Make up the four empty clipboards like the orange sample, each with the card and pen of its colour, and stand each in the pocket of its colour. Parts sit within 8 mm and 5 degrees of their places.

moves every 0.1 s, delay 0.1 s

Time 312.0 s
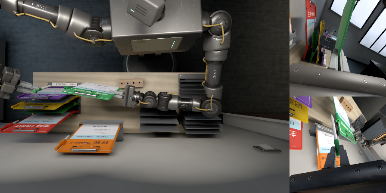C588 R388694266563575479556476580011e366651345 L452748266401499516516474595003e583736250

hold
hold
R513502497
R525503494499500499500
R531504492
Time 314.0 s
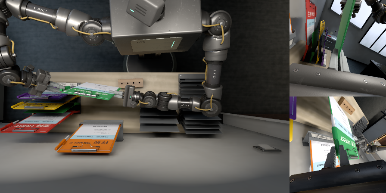C588 R402723269564573477556476580011e357675351 L452748266401500517516474595003e583736250

hold
hold
R501500500500500500512
hold
hold
hold
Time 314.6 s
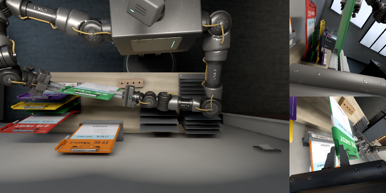C588 R402723269564573477556476579023e357675351 L452748266401499516516474595003e583736250

R500499500501499501500
R502499500502495504500
R503499499503490508500
R504500499504488510500
R505500498505488511500
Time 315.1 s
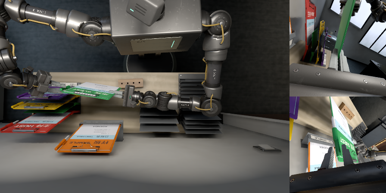C588 R403723269558581489547478585023e356674343 L452748266401499516516474595003e583736250

R505499499505488511500
R504498500505487511500e506475468
R504498500505486512500e516454473
R505498499505485513500e526439474
R506498499506484513500e532439470
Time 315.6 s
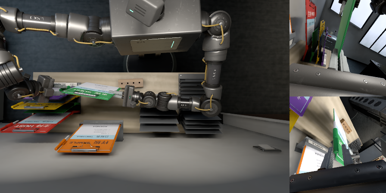C588 R405723268540591509531478593023e361658327 L452748266401499516516474595003e582736250

R506499499507483515500e536444465
R506500498507483518500e540451459
R503500498506485519500e537462460
R501500498504490517500
R500500500502495512489
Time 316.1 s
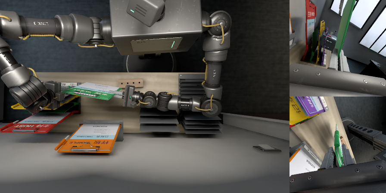C588 R407723267510596525515474595023e379635308 L452748266401499516516474595003e583736250

hold
R499499501
hold
hold
hold
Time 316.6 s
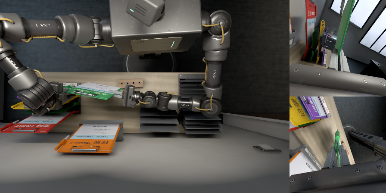C588 R406722267505597525515474596012e381633307 L452748266401499516516474595003e583736250

R500500500
R497500501
R495500501
R494500500
R496500499
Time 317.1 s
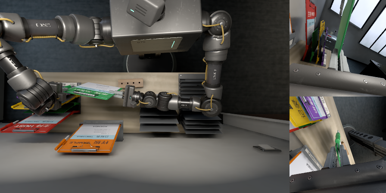C588 R405723267505597525515474596012e381633307 L452748266401499516516474595003e583736250

hold
R500500500500500501488
hold
hold
hold
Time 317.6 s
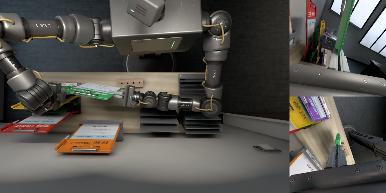C588 R404723267505597525515474595003e381633307 L452748266401499516516474595003e583736250

hold
hold
R501499500500501500510
R501499500499501500509
hold
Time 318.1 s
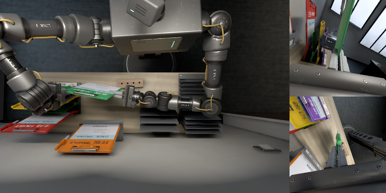C588 R404723267505597525515474595012e381633307 L452748266401499516515474595003e583736250

hold
R500500501500500500500
R500503501500500499500
R501507502500501496500
R500507502499501495500
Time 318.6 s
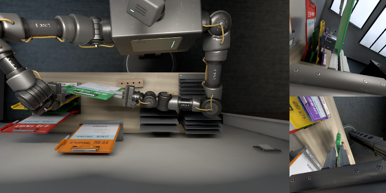C588 R404724267508596525515474595012e379635307 L452748266401499516516474595003e583736250

R497505502
R496502502
hold
hold
R501499500500500500488
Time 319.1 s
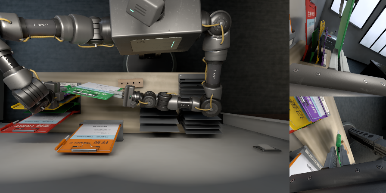C588 R403725268510597524515475596012e377637309 L452748266401499516516474595003e583736250

hold
hold
hold
hold
hold
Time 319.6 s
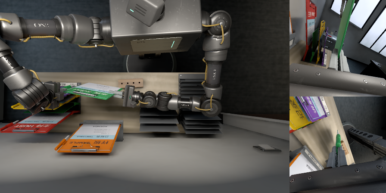C588 R403725268510596525515474595003e377637309 L452748266401499516516474595003e583736250

L500499501500500501519
L500499501
hold
L500500500501500501500
hold
